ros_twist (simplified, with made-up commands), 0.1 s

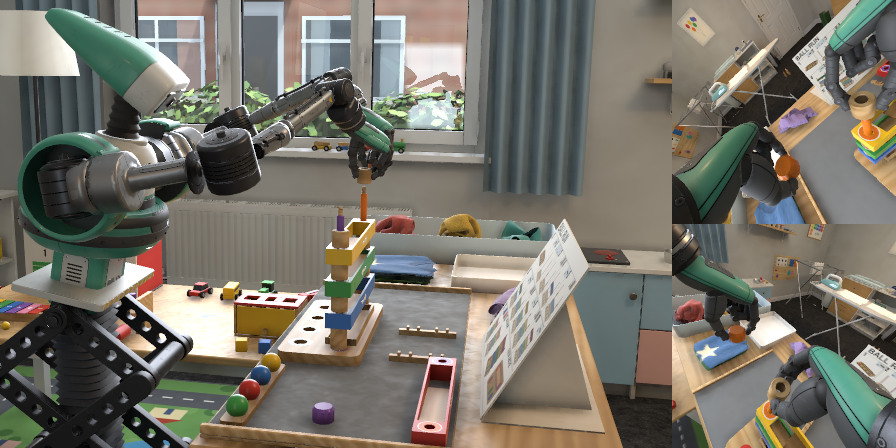R 537 183 336, -18 35 -92, 88 47 0, 23, tips 16 26 125, 24 65 126, 6 65 125, -10 43 56, -22 42 51. L 544 332 337, 0 0 -100, -98 18 0, 20, tips 14 -22 124, 15 -69 125, 6 -44 67, -10 -42 59, -21 -40 54. Base. Camera 731 -1541 549, -14 97 -19, 99 15 1

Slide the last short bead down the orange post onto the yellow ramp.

right_twist: {linear: {x: 0.004, y: -0.013, z: -0.024}, angular: {x: -0.06, y: -0.02, z: 0.00}}
right_gripper: {position: 0.009}
right_thumb: {thumb_x: 0.000, thumb_y: 0.000, thumb_z: 0.000}
right_index: {index_x: 0.000, index_y: 0.000, index_z: 0.000}
right_middle: {middle_x: 0.000, middle_y: 0.000, middle_z: 0.000}
right_ring: {ring_x: 0.000, ring_y: 0.000, ring_z: 0.000}
right_little: {little_x: 0.000, little_y: 0.000, little_z: 0.000}
left_twist: {linear: {x: 0.000, y: 0.000, z: 0.000}, angular: {x: 0.00, y: 0.00, z: 0.00}}
left_gripper: {position: 0.005}
left_thumb: {thumb_x: 0.000, thumb_y: 0.000, thumb_z: 0.000}
left_index: {index_x: 0.000, index_y: 0.000, index_z: 0.000}
left_middle: {middle_x: 0.000, middle_y: 0.000, middle_z: 0.000}
left_ring: {ring_x: 0.000, ring_y: 0.000, ring_z: 0.000}
left_little: {little_x: 0.000, little_y: 0.000, little_z: 0.000}
cmd_vel: {linear: {x: 0.000, y: 0.000}, angular: {z: 0.00}}
